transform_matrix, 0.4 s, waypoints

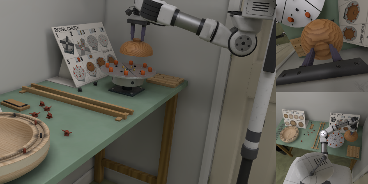R 780 -214 221, 0 0 -100, 100 -2 0, 47. Base. Camera 92 1239 468, 39 -86 -32, -90 -44 8
matrix: 0.019 1.000 0.002 0.780 1.000 -0.019 -0.002 -0.214 -0.002 0.002 -1.000 0.221; gripper: 0.047
base: 0.000 0.000 0.000

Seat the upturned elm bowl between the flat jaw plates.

matrix: 0.019 1.000 -0.004 0.734 1.000 -0.019 0.001 -0.063 0.001 -0.004 -1.000 0.222; gripper: 0.037
